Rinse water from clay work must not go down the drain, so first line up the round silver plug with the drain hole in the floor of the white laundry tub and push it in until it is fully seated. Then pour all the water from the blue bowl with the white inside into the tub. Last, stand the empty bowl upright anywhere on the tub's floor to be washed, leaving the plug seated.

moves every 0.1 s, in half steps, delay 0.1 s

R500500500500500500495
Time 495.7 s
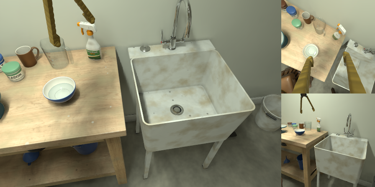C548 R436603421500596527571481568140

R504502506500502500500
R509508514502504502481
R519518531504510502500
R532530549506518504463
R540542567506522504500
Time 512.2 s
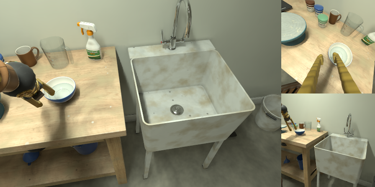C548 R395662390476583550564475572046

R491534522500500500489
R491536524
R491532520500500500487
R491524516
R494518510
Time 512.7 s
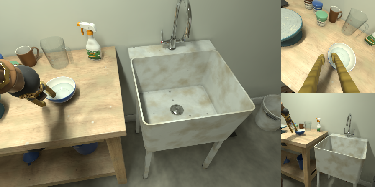C548 R392671396476583550564475572032

R498510506
R500502502
hold
hold
R500498500500500500468
hold
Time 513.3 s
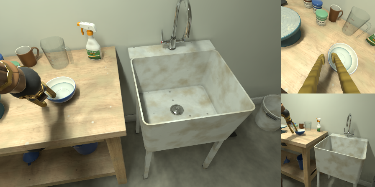C548 R392673397476583550564475572032

hold
hold
hold
hold
hold
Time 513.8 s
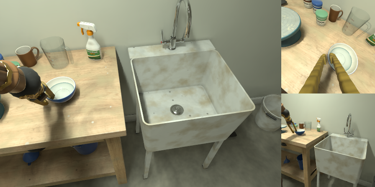C548 R392673397476583550564475572012

hold
hold
R500490500
R500478500
R504458502
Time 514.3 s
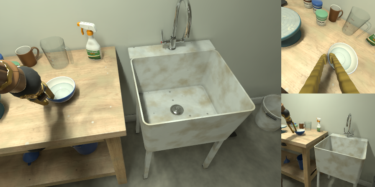C548 R392672397476584549564476573011

R508442504
R520438507504502498500
R534448511504504500500
R553466516502506500500
R571484523502508498500
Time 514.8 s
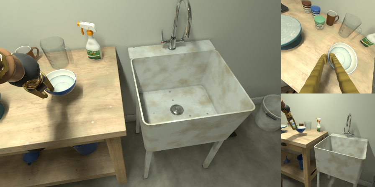C548 R398659398476583550566476571011

R589496529502510496500
R601500532502510496500
R607502534502512496500
R607502536504512496500
R607504536504512496500
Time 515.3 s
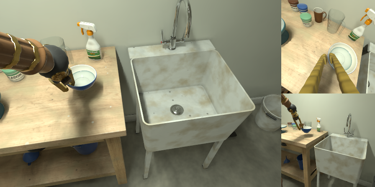C548 R423659406480583551572477565011

R607504534502512496500
R607502534502514496500
R607502534502512494500
R607502536502512494500
R607502536502512496500
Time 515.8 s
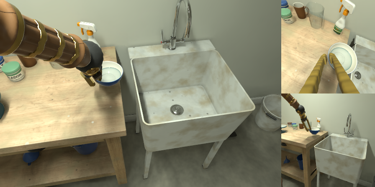C548 R452661415485583553578477558011

R607508536502512496500
R605512538504514496500
R603518538504514496500
R601524538502514496500
R600532540502512496500
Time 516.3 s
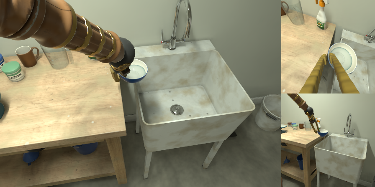C548 R481665425491583555584477549011

R598540540502514496500
R592548541502514496500
R588554541502514494500
R580562543502514494500
R576568541504514496500
